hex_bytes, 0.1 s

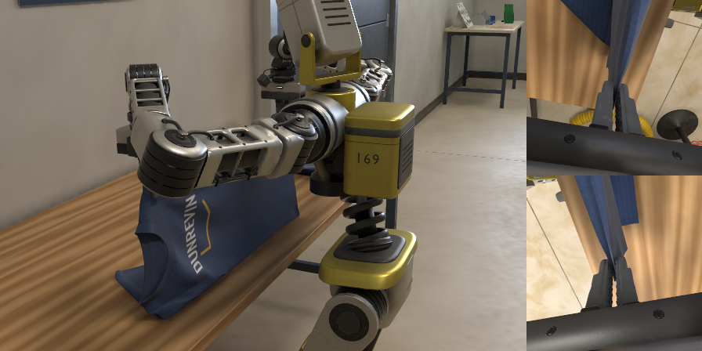R 51 394 1783, 1 100 0, -90 1 43, 7. L -216 393 1215, 0 100 0, 91 0 -42, 5. Base. Camera 1457, 0 29 96, 100 1 0

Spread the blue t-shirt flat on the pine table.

800800800800800800F17800800800800800800EFC800800800
